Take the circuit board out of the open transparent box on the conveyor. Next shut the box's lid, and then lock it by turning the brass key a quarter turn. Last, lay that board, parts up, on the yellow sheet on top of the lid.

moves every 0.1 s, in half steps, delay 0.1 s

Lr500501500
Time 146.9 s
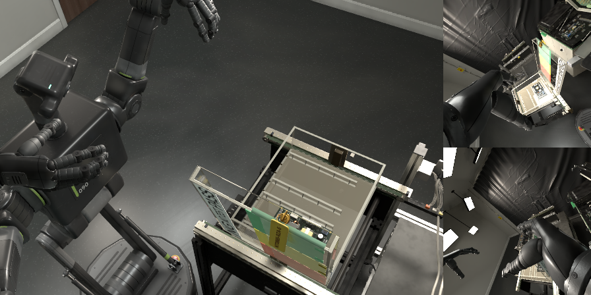C552 R425654378559516579580500440096t515488623i521606624m504606625r487607622l472604602e375717319 L470657458500600500416500554096t515512623i521394624m504394625r487393622l472396602e443672516

R500500500502500502500 L504506501498500498500t500496501i500506501m500506500r500506500l500504502
R502500500509500503500 L510520502493502495500i500510501m500510500l500507504
R502500502517502504500 L522542509487502492500t500491501i500507501m500505500r500505500
R505502503525502504500 L534562513480504487500i500503500m500505500r500505500l500501500
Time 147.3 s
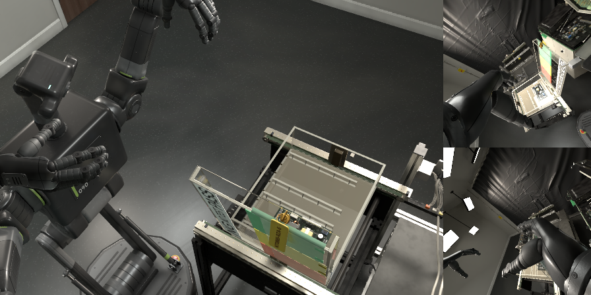C552 R425654378559512580580504440096t515488623i521606624m504606625r487607622l472604602e375717319 L472661458503600496416505554090t515507624i521403625m504402625r487399622l472401605e445676521

R505502505531502507500 L545582519473506484500t500494501i500501500m500501500l500502501
R505504505538502508500 L552594521469506480500t500489502i500506501m500504500
R505504505540502510500 L554602520466506479500t500498500i500501500m500501500
R505504503540502510500 L551602517466506479500t500502499i500499500
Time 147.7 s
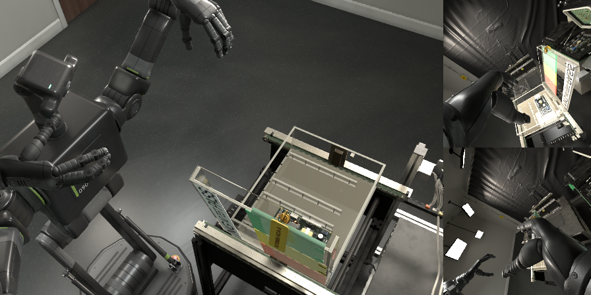C552 R426654379560496580578523442096t515488623i521606624m504606625r487607622l472604602e375719318 L482679462516596476420527554076t515497626i521407626m504404625r488403622l472403606e453696541

R502504502540502510500 L551604517468506478500l500499500
R502504502540504510500 L551604515468506478500
R502504502542504510500 L551604515468508478500
R502504502542502508500 L551604515468508478500
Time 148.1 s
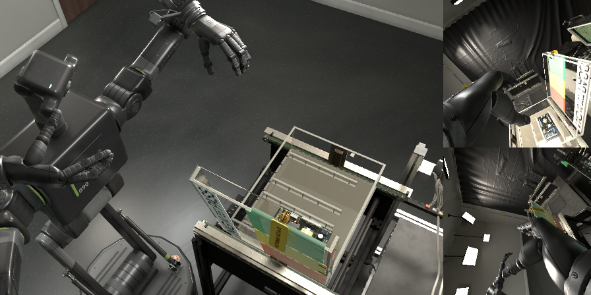C552 R427654380563478575575544450096t515488623i521606624m504606625r487607622l472604602e375721318 L493700464528584454429550549083t515502624i521404626m504404625r488403622l472404607e458728553

R502504502540502508500 L553606516468506478500
R502504502540502510500 L553606514468506478500e463682510
R503504504540502510500 L552604510471504482500e446658502
R501504504540502510500 L553602504478502487500
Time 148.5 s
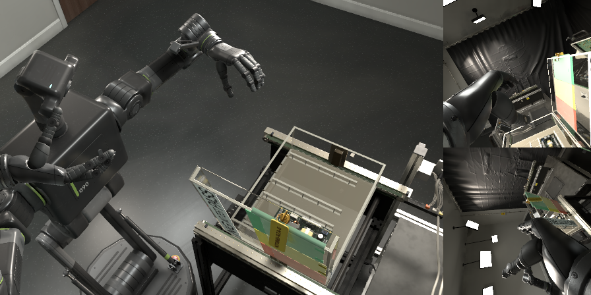C552 R428655381566463565570561464096t515488623i521606624m504606625r487607622l472604602e376722317 L504720467537568436439569539084t515503624i521404626m504404625r488403622l472404607e452763556

R501504504540502508500 L555598492487498492500
R502504502542504508500 L558598481494494499500
R502502502542504510500 L559596477498492502500
R502502502540502510500 L561596475501492506500
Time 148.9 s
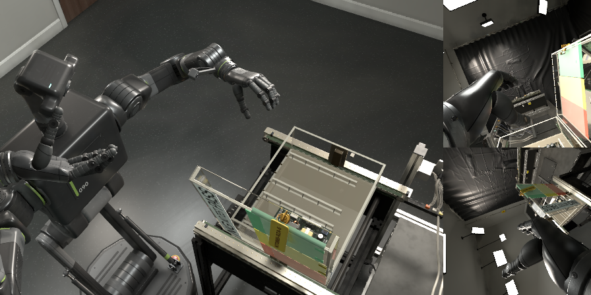C552 R428655381570450551566573481096t515488623i521606624m504606625r487607622l472604602e377722318 L515740464540563433440573533084t515503624i521404626m504404625r488403622l472404607e445776554

R503502504540502510500 L561594475501490506500
R503502504540502510500 L561596473503490506500
R501502506540502510500e513494506 L560594471505490505500
R501502506540502508500 L558592469507492507500
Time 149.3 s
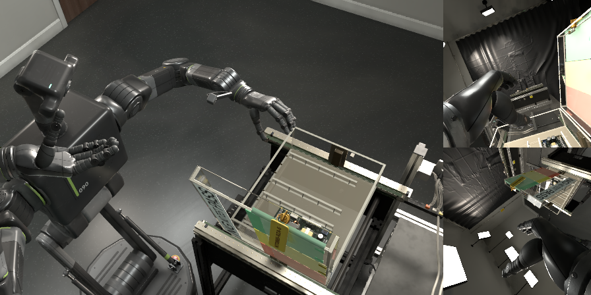C552 R429655382575444536560580502096t515488623i521606624m504606625r487607622l472604602e379720319 L528760460542565437435570530084t515503624i521404626m504404625r488403622l472404607e447778552

R501500504542504508500 L555592463512492510500
R503500504542504510500 L552590456518494513500
R501500504540502510500 L549586448525496517500
R501500504540502508500 L546586445529498518500
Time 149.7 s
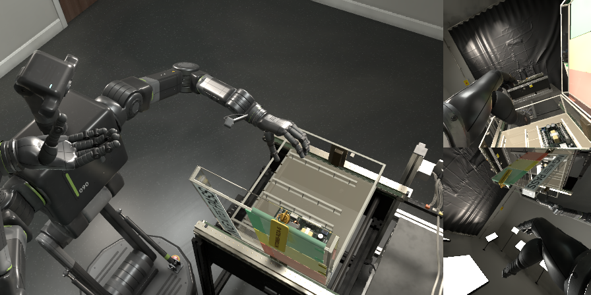C552 R429655383578441519555581521096t515488623i521606624m504606625r487607622l472604602e380719320 L537776453539574444429562534084t515503624i521404626m504404625r488403622l472404607e453779548

R505502503537502507500 L546586441533498519500
R512508500533502503500 L545586437534498521500
R529520494524502496500 L543584435534500521500
R546532483512504486500 L543586435534500521500
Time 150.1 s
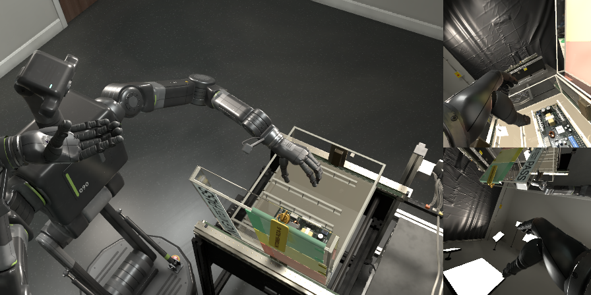C552 R433657383580441503553574540096t515488623i521606624m504606625r487607622l472604602e384719321 L547797441526590465421541546084t515503624i521404626m504404625r488403622l472404607e469783529

R565546476498504476500 L543588435536500521500
R578556470487506468500 L541586437536500521500
R586562469482506464500 L536586444531500518500
R586562469480506463500 L529584453524498515500
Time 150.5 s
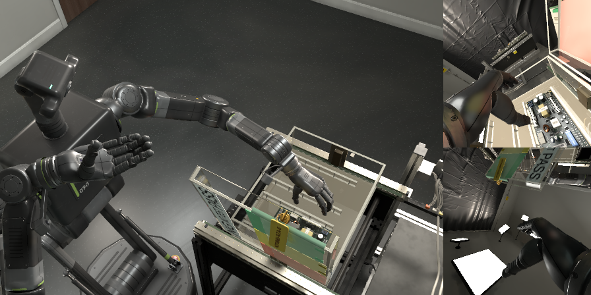C552 R445666378570428503566566536096t515488623i521606624m504606625r487607622l472604602e386734319 L554814431513598485417520553084t515503624i521404626m504404625r488403622l472404607e477785513

R583560471481506465500 L520580469518498509500
R575554475483506466500 L510572484509500505500
R558544481486504474500 L501556496504500501500
R543532488489502481500 L498540500
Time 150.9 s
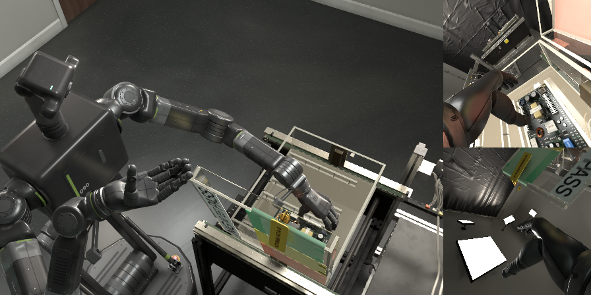C552 R463678373550414510582551525096t515488623i521606624m504606625r487607622l472604602e389763323 L558831425507600495416508554084t515503624i521404626m504404625r488403622l472404607e479788497

R521518493492502489500 L498520500
R508506497 L498508500
hold
hold
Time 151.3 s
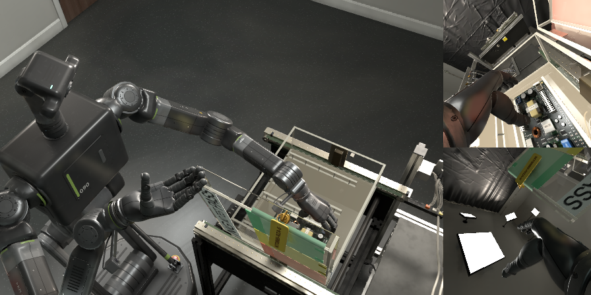C552 R466680372546412513585547523096t515488623i521606624m504606625r487607622l472604602e389767324 L558834425507600496416509554084t515503624i521404626m504404625r488403622l472404607e479789496

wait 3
R496496499 L496496501
R494496499 L496494501
R494496499
hold
hold
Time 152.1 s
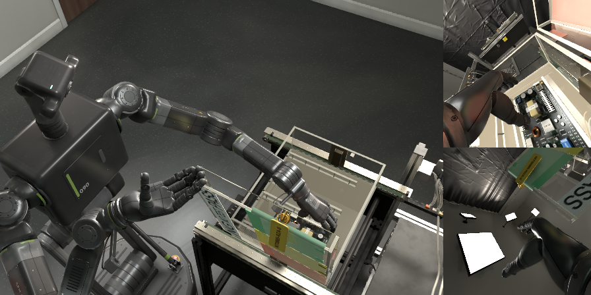C552 R465680372546412513585547523096t515488623i521606624m504606625r487607622l472604602e388766324 L558834425507600495416509554084t515503624i521404626m504404625r488403622l472404607e479789497

hold
Rt517509502i501507497m500503500r500501500
Rt548539497i502520490m500516497r499508497l499502499
Rt560569479i504529482m500529491r498521491l496506496
Rt540589459i505532475m500538481r496526486l492512490
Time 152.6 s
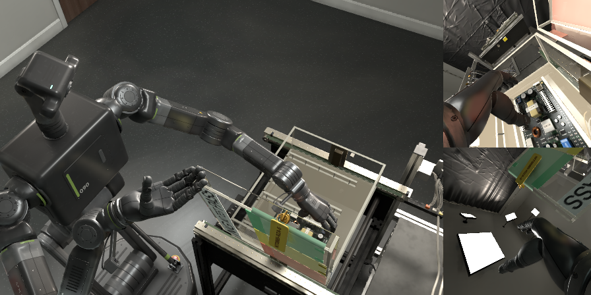C552 R466680372546412513585547523096t534497625i522611622m504611625r487609621l472605602e388766324 L558834425507600496416509554084t515503624i521404626m504404625r488403622l472404607e479789496

Rt501581455i504521481m500531481r496527481l490514487
Rt482552469i502510489m501516488r497517486l492513487
Rt480525486m501507493r499510491l495509490
Rt488509496r499505495
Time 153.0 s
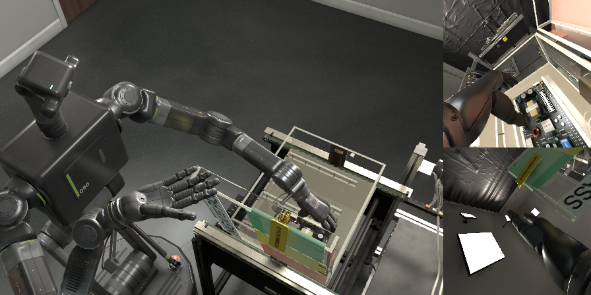C552 R466680372546412513585547523033t565598577i526640601m504651605r483641601l462618591e388766324 L558834425507600496416509554084t515503624i521404626m504404625r488403622l472404607e479789496

Rt493504498i500503496m500502497 L498498500
Rl499503496 L498510498
L496524499
L496536499498500500500
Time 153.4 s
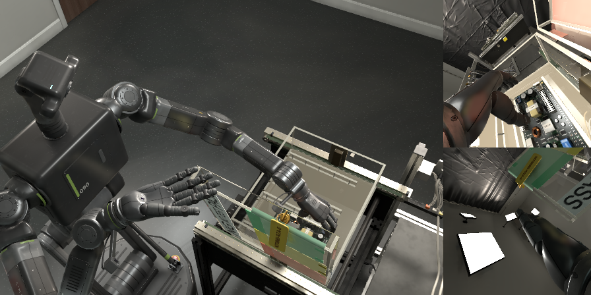C552 R465680372546412513585547523028t555604574i526640601m505653602r482645598l461620589e388766324 L558835425507600496416508554084t515503624i521404626m504404625r488403622l472404607e478790496

L496540501
L496540501
L496538501
L498528498
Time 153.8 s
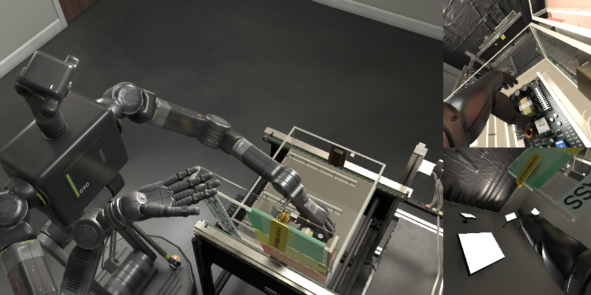C552 R466680372546412513585547523028t555604574i526640601m505653602r482645598l461620589e388766324 L557844425507600495416509554084t515503624i521404626m504404625r488403622l472404607e476792494

L498518500
L498508500
hold
hold
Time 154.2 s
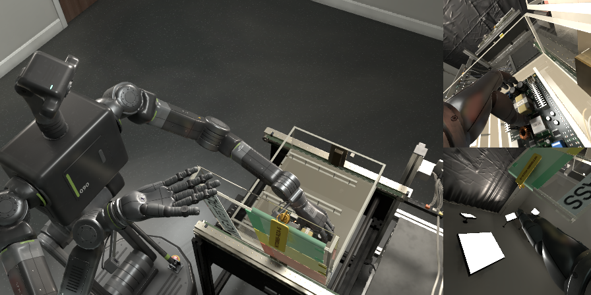C552 R466680372546412513585547523028t555604574i526640601m505653602r482645598l461620589e388766324 L557848425507600495416509554084t515503624i521404626m504404625r488403622l472404607e476793493

hold
Lt500494500i500504500m500505500r500505500l500505502
hold
Lt500494500m500505500r500505500l500505502
Lt500499500i500503500m500505500r500505500l500505501
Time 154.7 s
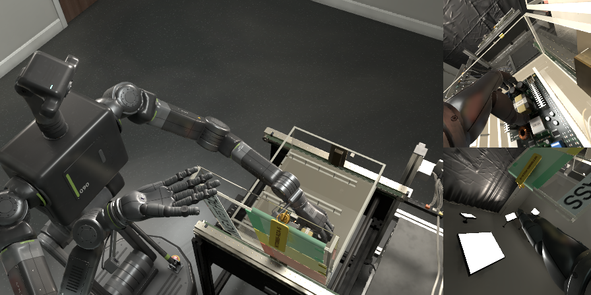C552 R465680372546412513585547523028t555604574i526640601m505653602r482645598l461620588e388766324 L557848425507600495416509554074t515498624i521408626m504408625r488408622l472410609e476793493

Li500504500m500505500r500505500l500505500
Lt500501500m499500500r500505500
Li500504500m500499500r500505500l500504500
Li500504500r500505500l500505500
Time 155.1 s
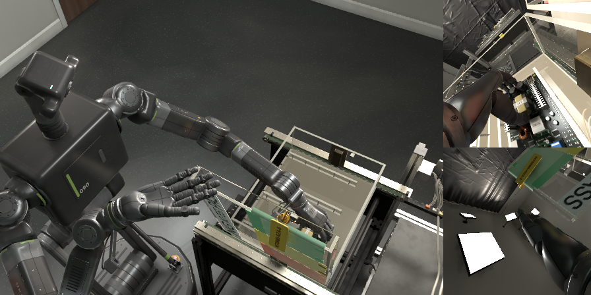C552 R466680372546412513585547523028t555604574i526640601m505653602r482645598l461621588e388766324 L557848425507600495416509554073t515499624i521411626m504410625r488413622l472415609e476793493

Lr500505500l500506500
Li500504500r500505500
Li500504500r500505500l500505500
Lr500505500l500505500
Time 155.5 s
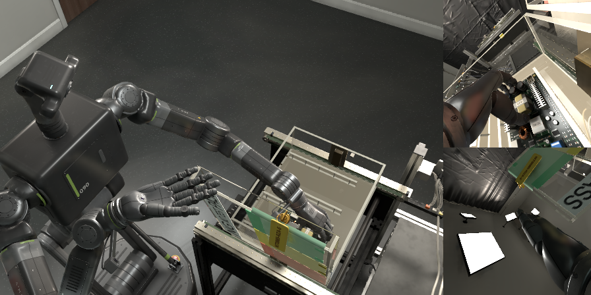C552 R466680372546412513585547523028t555604574i526640601m505653602r482645598l461621588e388766324 L557848425507600495416509554071t515499624i521415626m504409625r488420622l472422609e476793493

L498492500t500488501i500504500m500503500r500497500l500493500
L498484500t501475499i500509499m500506499
L498470500t501466496i500515498m500509499
L498458500t501469496
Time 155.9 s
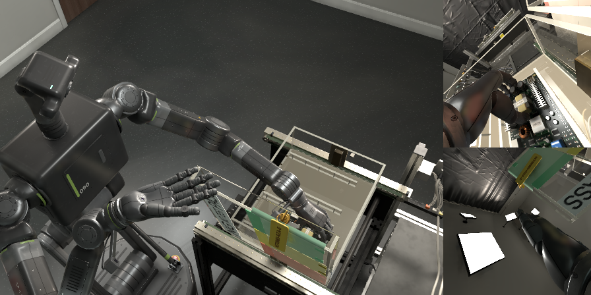C552 R466680372546412513585547523028t555604574i526640601m505653602r482645598l461621588e388766324 L557845425507600495416509554066t515494625i521416625m504409625r488417622l472415609e476793494

L498450500t501470496i500518498m500513499r500502500l500502500
L498448500m500514499
L498452500i499518498
L498464500
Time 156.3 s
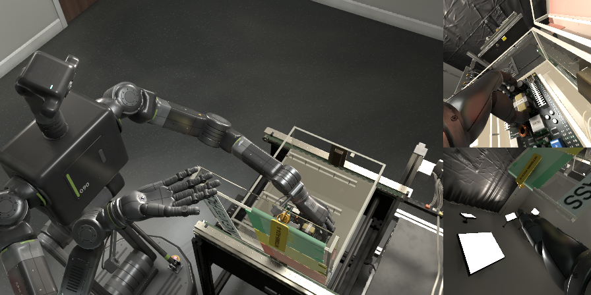C552 R466680372546412513585547523028t555604574i526640601m505653602r482645598l461621588e388766324 L557837425507600494416509554065t515493625i521416625m504409625r488419622l472417609e477791496

L498476500
L498486498
hold
hold
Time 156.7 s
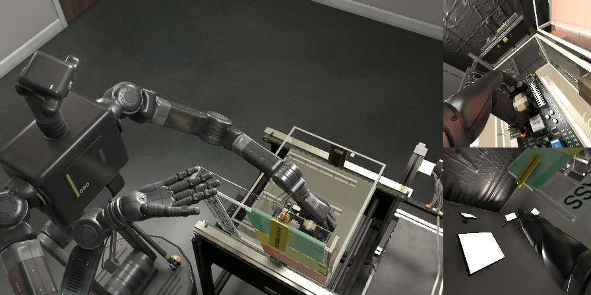C552 R466680372546412513585547523028t555604574i526640601m505653602r482645598l460621588e388766324 L557834425507600494416509554065t515493625i521417625m504409625r488419622l472417609e478790497

hold
L498482500
L498466500
L498438500
L496418501
